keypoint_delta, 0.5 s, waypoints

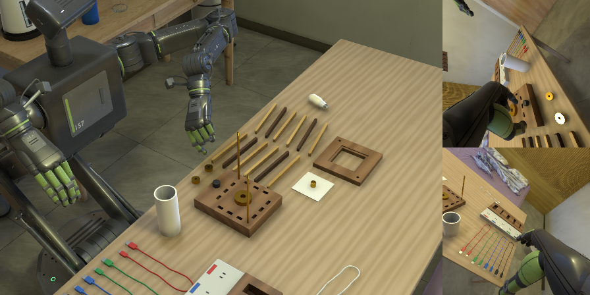R -378 821 880, 0 100 0, 80 0 -60, 96, tips 15 -12 123, 21 106 124, 4 106 125, -13 107 122, -28 104 102. L -68 998 1220, 39 91 -16, 37 0 93, 24, tips 15 -19 124, 15 -74 125, 7 -43 74, -10 -40 66, -21 -39 60. Base. Camera 1128, -2 64 77, 100 3 0

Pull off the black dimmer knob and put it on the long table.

R500500500 L515550438512493487500493483t500500500i500499500m500500500r500500499l499500500 B500500500
